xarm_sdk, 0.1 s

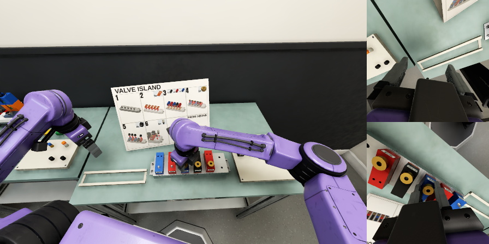R 361 74 80, 0 0 -100, -88 48 0, 31. L 311 436 148, 0 0 -100, -32 -95 0, 92. Base. Head 14 49. Camera 126 20 609, 64 16 -75, 25 -97 0
right.set_servo_cartesian([360.9, 73.5, 79.7, 179.8, -0.1, -118.6])
right.set_gripper_position(283)
left.set_servo_cartesian([311.3, 436.5, 147.6, -179.9, 0.0, -18.7])
left.set_gripper_position(830)
base.move(0.0, 0.0, 0.0)
head.move(14.3, 48.6)

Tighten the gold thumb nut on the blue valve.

right.set_servo_cartesian([360.0, 73.5, 79.6, 179.8, -0.2, -83.1])
left.set_servo_cartesian([311.3, 436.5, 147.8, -179.8, 0.0, -18.7])
